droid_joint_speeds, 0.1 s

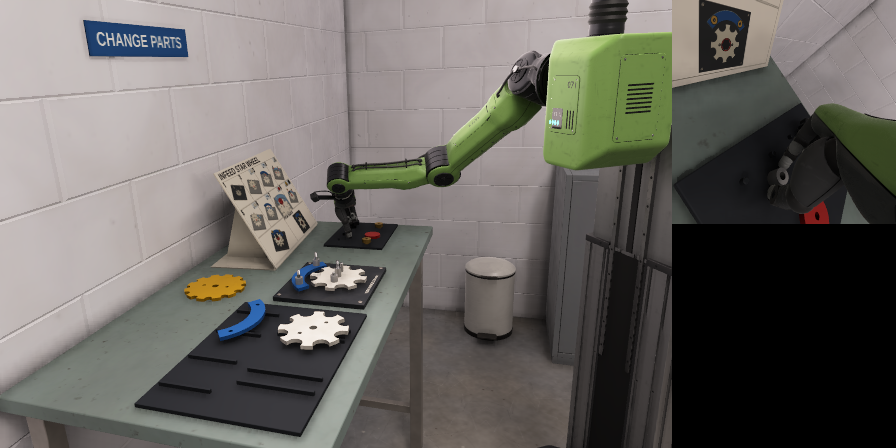R joints 22 42 61 -95 78, 405 -604 25, -21 4 -98, -21 -98 0, 11, tips 15 28 124, 15 65 126, 6 43 74, -10 40 66. Torso joints 785. Base. Camera 805 878 512, -23 -93 -29, -97 25 -5

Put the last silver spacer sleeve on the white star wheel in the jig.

[0.00, 0.02, 0.03, -0.04, -0.01, 0.94, 0.000, 0.015, 0.000, 0.011, -0.020, 0.001, 0.000, 0.000, 0.000, 0.000, 0.000, 0.000, 0.000, 0.000, 0.000, 0.00]
